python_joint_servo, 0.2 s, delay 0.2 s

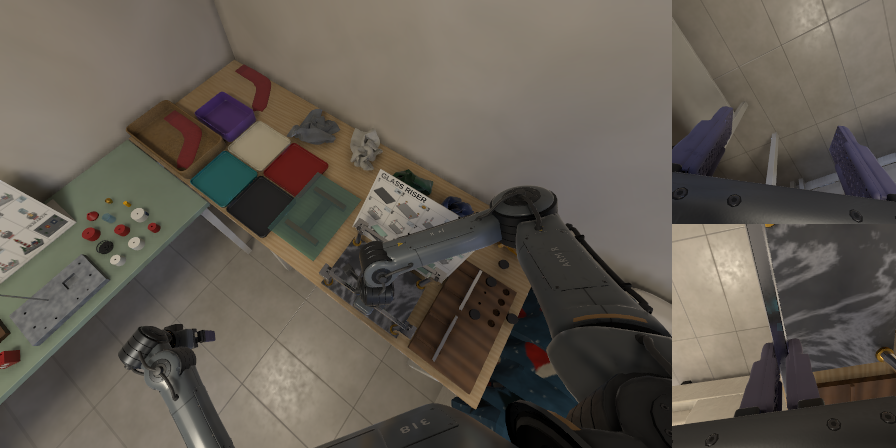R joints 59 33 -108 113 -66 -37 -51, 267 -131 219, 0 0 -100, 60 -80 0, 11. L joints -14 -5 23 108 19 -93 -42, 304 395 204, 0 0 -100, 0 100 0, 94. Torso joints 679. Base. Head -17 68. Camera 215 -17 1027, 36 -11 -92, -30 -96 0
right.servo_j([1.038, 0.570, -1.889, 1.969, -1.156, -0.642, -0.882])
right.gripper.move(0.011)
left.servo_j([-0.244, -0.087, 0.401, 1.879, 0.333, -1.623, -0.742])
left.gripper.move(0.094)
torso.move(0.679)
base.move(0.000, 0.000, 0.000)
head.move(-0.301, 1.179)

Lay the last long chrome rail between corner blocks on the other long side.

right.servo_j([1.031, 0.568, -1.891, 1.957, -1.145, -0.644, -0.893])
right.gripper.move(0.000)
